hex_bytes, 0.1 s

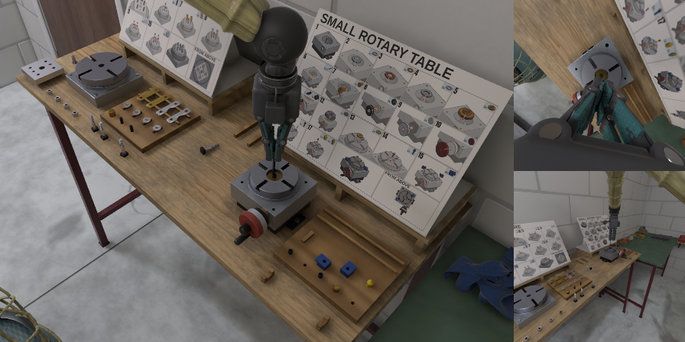R 35 603 657, -1 100 0, 99 0 -10, 4. Base. Camera 1650, 0 71 70, 100 0 0

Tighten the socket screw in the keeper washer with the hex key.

7FE8127FE8027FC65AFFF800800800
